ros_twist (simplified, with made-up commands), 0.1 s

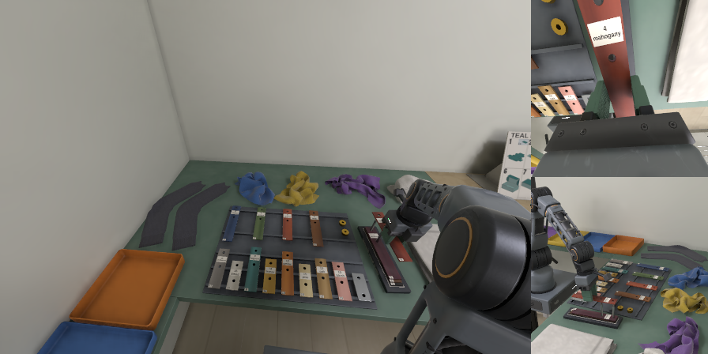R 449 -173 116, 12 1 -99, 9 -100 1, 35. Base. Camera 27 176 628, 80 9 -60, 11 -99 0

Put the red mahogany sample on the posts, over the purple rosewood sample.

twist: {linear: {x: -0.001, y: 0.010, z: 0.000}, angular: {x: 0.00, y: 0.00, z: 0.00}}
gripper: {position: 0.029}
cmd_vel: {linear: {x: 0.000, y: 0.000}, angular: {z: 0.00}}
